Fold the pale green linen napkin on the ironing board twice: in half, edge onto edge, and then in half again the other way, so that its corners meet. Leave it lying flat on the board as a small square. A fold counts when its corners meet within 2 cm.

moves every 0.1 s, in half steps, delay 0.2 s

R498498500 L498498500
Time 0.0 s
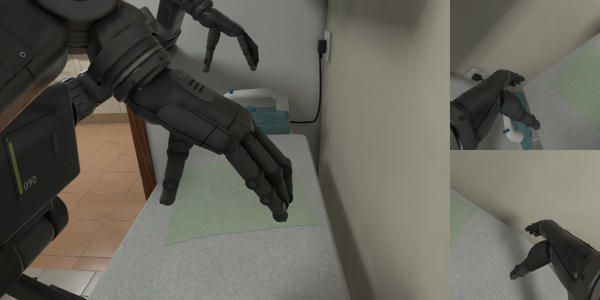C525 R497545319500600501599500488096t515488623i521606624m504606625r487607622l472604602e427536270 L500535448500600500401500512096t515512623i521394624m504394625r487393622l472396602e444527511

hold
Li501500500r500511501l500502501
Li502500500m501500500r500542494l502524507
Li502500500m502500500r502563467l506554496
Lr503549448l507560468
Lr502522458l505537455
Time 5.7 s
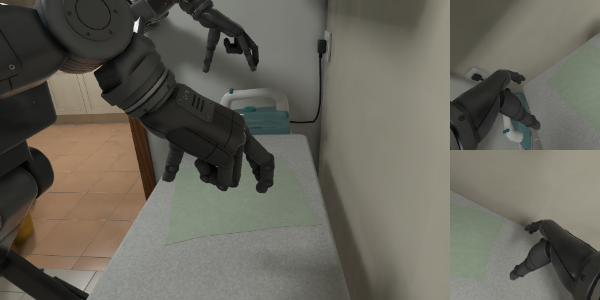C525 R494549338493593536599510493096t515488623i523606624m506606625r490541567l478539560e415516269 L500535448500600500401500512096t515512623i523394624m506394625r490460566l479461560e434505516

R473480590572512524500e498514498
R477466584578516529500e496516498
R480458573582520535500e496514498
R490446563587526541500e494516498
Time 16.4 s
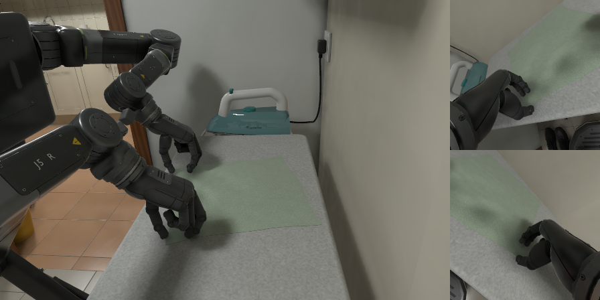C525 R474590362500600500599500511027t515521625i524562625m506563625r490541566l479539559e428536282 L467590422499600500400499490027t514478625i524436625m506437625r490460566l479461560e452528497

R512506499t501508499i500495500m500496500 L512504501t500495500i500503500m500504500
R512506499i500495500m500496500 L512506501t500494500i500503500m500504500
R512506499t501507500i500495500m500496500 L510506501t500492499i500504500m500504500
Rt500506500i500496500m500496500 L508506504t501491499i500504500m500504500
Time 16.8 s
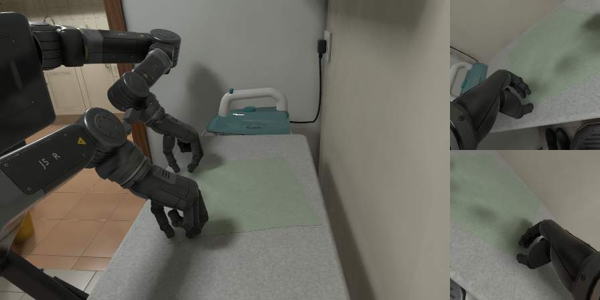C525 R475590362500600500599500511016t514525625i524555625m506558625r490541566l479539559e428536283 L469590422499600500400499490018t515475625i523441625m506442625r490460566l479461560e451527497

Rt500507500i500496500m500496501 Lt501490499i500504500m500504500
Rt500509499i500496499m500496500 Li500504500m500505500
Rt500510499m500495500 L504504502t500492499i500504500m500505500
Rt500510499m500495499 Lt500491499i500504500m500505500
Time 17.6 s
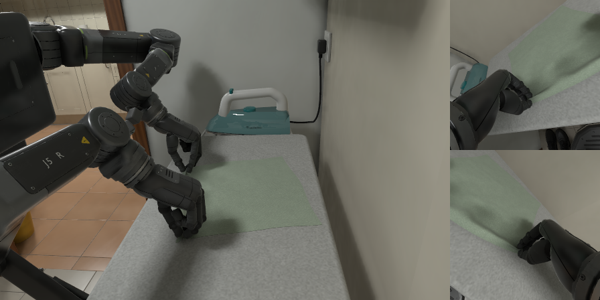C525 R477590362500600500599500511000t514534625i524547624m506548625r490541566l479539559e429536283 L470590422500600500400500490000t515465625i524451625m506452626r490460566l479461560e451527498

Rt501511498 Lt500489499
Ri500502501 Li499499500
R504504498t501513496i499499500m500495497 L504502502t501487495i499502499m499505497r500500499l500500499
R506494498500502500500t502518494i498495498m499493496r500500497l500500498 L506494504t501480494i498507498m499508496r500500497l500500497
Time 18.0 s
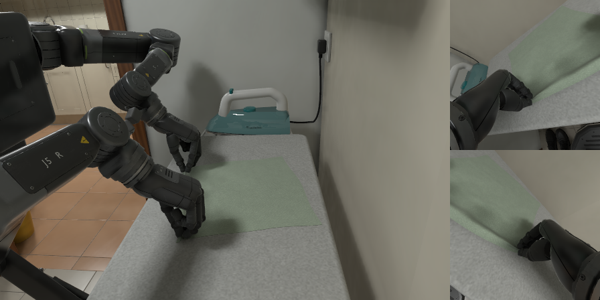C525 R477589362500600500599500511000t515536626i524547625m506548626r490541566l479539559e429536283 L470589422500600500400500490000t515463626i524452625m506451626r490460566l479461560e451527498

R510482497t502521492i497493497m499491495 L510482503t502478492i497509497m499510495
R510468499500502502500r500500497l501500497 L510466501r500500497l500500497
R510458499r500500497 L510458501498500502500r500500497
R512458501500500504500l501500498 L512456501498500506500r500500497l501499498
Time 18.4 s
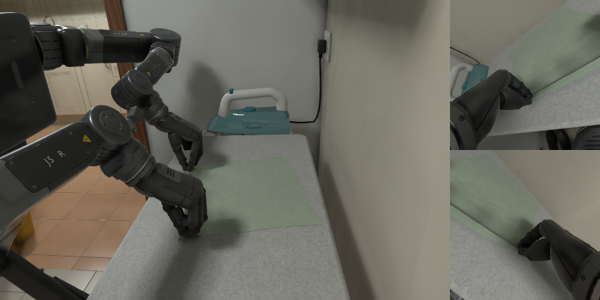C525 R478588362500600500600500510000t515538626i524548625m506549626r490541563l479539558e429535283 L472588423500600500400500490000t515461626i524451625m507451627r490460563l479461557e451526498

R510466501r500500497l500500498 L510468501r500500497l501499498
R506482500l500500498 L506482502r500500497l500499498
Rr500500497l500500498 Ll500500498
Rl500501498 Lr500499498l500500498
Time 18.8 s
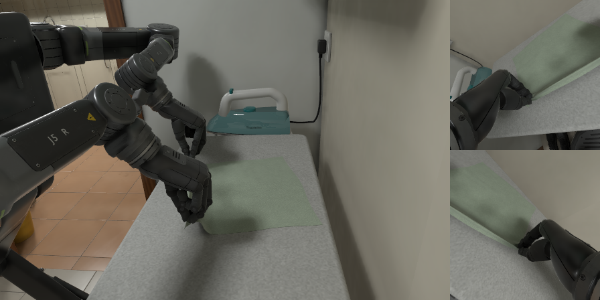C525 R480581362498600500600502509000t515538626i523548625m508549626r490540560l479539555e431532284 L474581423497600500401497490000t515461626i523452625m508451627r490460560l479460554e451522499

Rr499501498 L498498500l500499498
Rl500501499
Rl500501499 Lr499499499
Rr500501499
R502492500500500502500l500501499 L502492500500500502500r499499499
R512472501498500504500r500502499 L514472501500500508500r500498499
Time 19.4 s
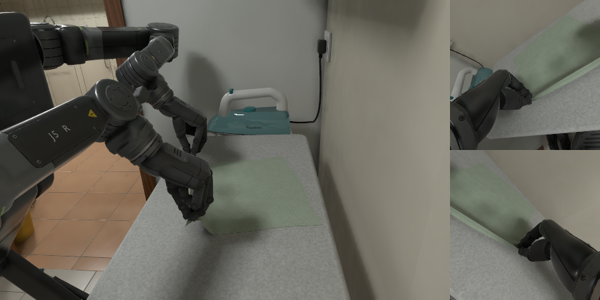C525 R480580362498600500600502509000t515538626i523548625m508549626r490541557l478541552e431531284 L474580423497600500401497490000t515461626i523452625m508451626r490459557l478458551e451522499

R530452504496498508500 L530452504499498514500e498464506
R551444507497500514500 L553444507497498520500e498458504
R569448508499500518500 L569448510498500526500
R583456509499500520500 L587458511496502530500
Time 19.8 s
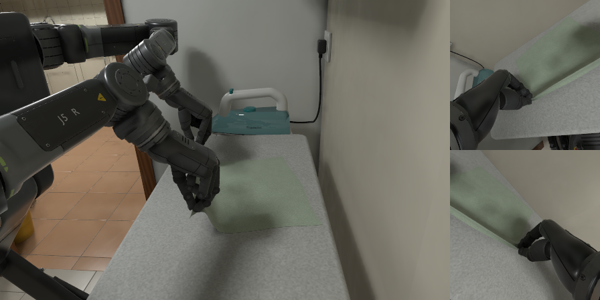C525 R484574362493600499599507510000t515539626i523548625m508549626r490543556l478542551e433528286 L478574423490600499401490489000t515461626i523452625m508451626r490457556l478458551e451518500

R593472510497500522500e548470565 L597472510496500534500
R597488510497500524500 L601490512496500536500
R599504510497500524500 L599506512496500536500
R593522508497500522500 L593524512496500532500
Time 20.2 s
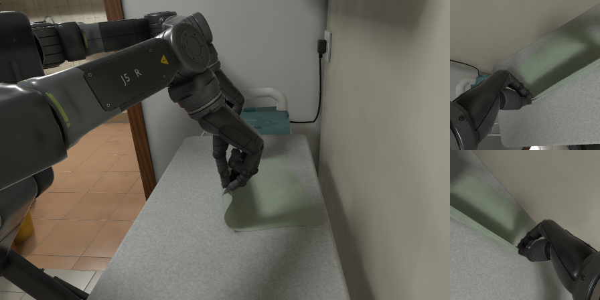C525 R501567364478598498597522510000t515539625i523548625m508549626r490543556l478542551e442522296 L495567425468595497406468490000t515461626i523452625m508451627r490457556l478458551e453513498

R583538507497500518500 L583538511498500530500
R568548506497500516500 L569550508497500524500
R554554503497500512500 L553556507499500520500
R538554502498500508500 L538558506501500514500
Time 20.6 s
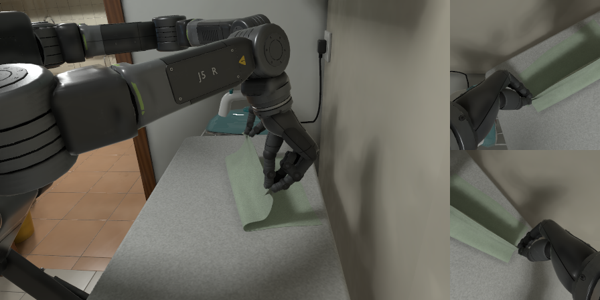C525 R519572367462593497592538510000t515539625i523549625m508549626r490543556l478542551e450521315 L513572428447585494416447492000t515461626i523452625m508451627r490457556l478458551e460516486

R524552501498500504500 L524554505500500508500
R514548497 L514548501500500504500
R508540498498500500500 L506538502
R502528496 L502530500502500500500
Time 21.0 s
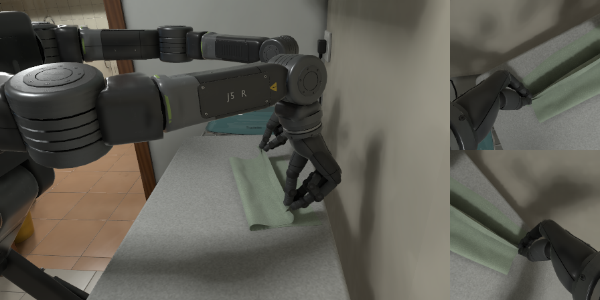C525 R526583368456590496589544509000t515539625i523548625m508549626r490543556l478542551e454524333 L521583429439579493421439492000t515461626i523452625m508451627r490457556l478458551e464522474

R498520498 L500520500
hold
hold
hold
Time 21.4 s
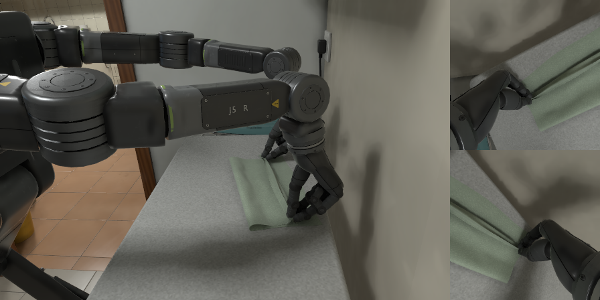C525 R527589367456590495589544509000t516539625i523548625m508549626r490543556l478542551e453527338 L522588429439579493422438492000t515461626i523452625m508451627r490457556l478458551e464525471

R496496496 L502498500
L506498500
R494498494500502498500 L508498498
L506498498
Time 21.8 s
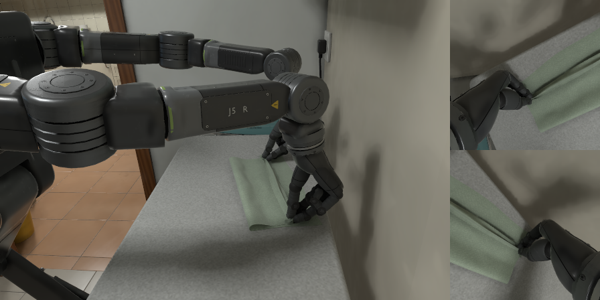C525 R527589367456590495589544509000t516539625i523548625m508549626r490543556l478542551e453527338 L522589429439579494422438492000t515461626i523452625m508451627r490457556l478458551e465525470

hold
R496496498 L500496500
hold
hold
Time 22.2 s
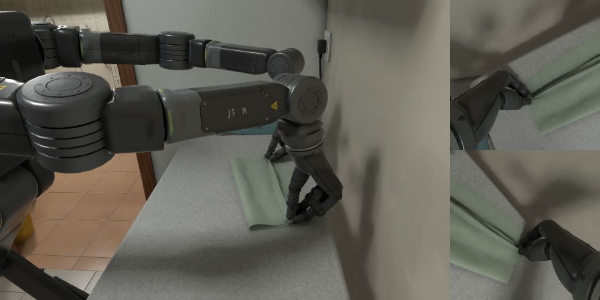C525 R527589367457590496590543508000t516539625i523548625m508549626r490543556l478542551e453527336 L524589428439579494422438492000t515461626i523452625m508451627r490457556l478458551e465525468

hold
R496496498t501517494i499495498m498493496r500500501l500500501 L496496498500502500500t501481494i499506498m498507496r500500501
R496494498502498500500t500507497i500502500m499501498r500498503 L498494498t501492497i501496501m499499498r500501502l501502502
R498490498t500496499i501511501m499510499r500499505l500499504 L500490498t500504498i500489501m499489499r500501505l500501504
R500486498t499492499i500513500m499513499r500499505l501498505 L504486500502500498500t500508498i501487501m499487499r500502505l500501505
